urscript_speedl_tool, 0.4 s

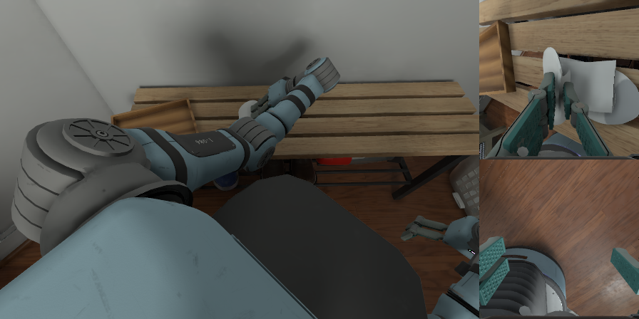R 445 589 90, 0 100 0, 72 0 -69, 120. L 51 551 484, -56 79 23, 83 55 15, 9. Camera 1078, -1 86 50, 100 1 0

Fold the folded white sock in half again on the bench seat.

speedl(in_tool([0.000, 0.000, 0.000, 0.00, 0.00, 0.00]), a=5) # right
rq_move(0) # right
speedl(in_tool([0.002, -0.099, 0.063, -0.41, 0.08, -0.41]), a=5) # left
rq_move(243) # left
